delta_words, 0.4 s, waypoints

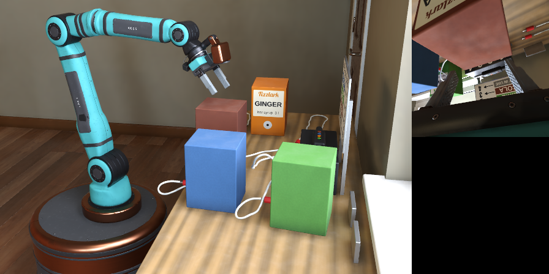R 39 459 1615, 53 78 -32, 51 0 86, 80. Base. Camera 717, -1 37 93, 100 2 0

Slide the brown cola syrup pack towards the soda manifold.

R left 86 down 43 away 21 tipnear 6 ccw 12 tipright 14 B500500500
